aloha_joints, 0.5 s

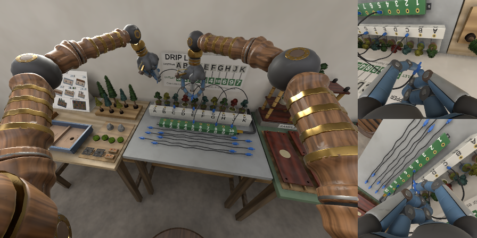R joints 3 107 -108 54 118 -89 45, 808 49 247, -8 0 -100, 100 3 -8, 0, tips 0 32 124, 8 0 173, 0 -28 67, -20 0 179. L joints 41 102 -92 66 109 -73 -21, 909 283 282, 26 -27 -93, -65 66 -37, 0, tips 0 -33 124, 13 0 176, 0 27 67, -15 -1 176. Torso joints 230. Base. Camera 122 16 699, 72 12 -69, 16 -99 0
[0.713, 1.778, -1.600, 1.155, 1.903, -1.267, -0.366, 0.00, 0.000, -0.033, 0.124, 0.013, 0.000, 0.176, 0.000, 0.027, 0.067, -0.015, -0.001, 0.176, 0.060, 1.869, -1.893, 0.941, 2.055, -1.555, 0.780, 0.00, 0.000, 0.032, 0.124, 0.008, 0.000, 0.173, 0.000, -0.028, 0.067, -0.020, 0.000, 0.179, 0.230, 0.000, 0.000, 0.000]

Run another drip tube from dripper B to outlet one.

[0.952, 1.626, -1.592, 1.489, 1.809, -0.950, -0.316, 0.00, 0.000, -0.034, 0.120, 0.005, -0.001, 0.171, 0.001, -0.008, 0.026, -0.006, 0.000, 0.172, -0.052, 1.934, -2.048, 1.336, 1.698, -1.116, 1.317, 0.00, 0.000, 0.034, 0.121, 0.003, 0.000, 0.169, 0.001, 0.008, 0.026, -0.012, 0.000, 0.175, 0.230, 0.000, 0.000, 0.000]
